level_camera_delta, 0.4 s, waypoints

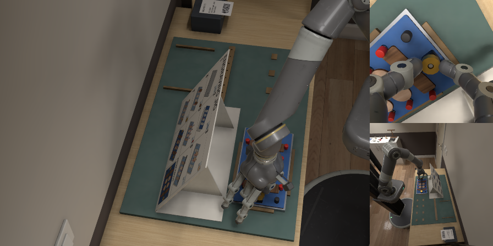R 151 1420 869, -2 100 -1, -81 -2 -59, 21, tips 0 -24 176, 30 98 175, 0 20 178, -30 98 175. Base. Camera 1487, -3 78 62, 100 4 0

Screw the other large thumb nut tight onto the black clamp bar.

R501499499499539500486t500508497i500498501m500488496r500498501 B500500500
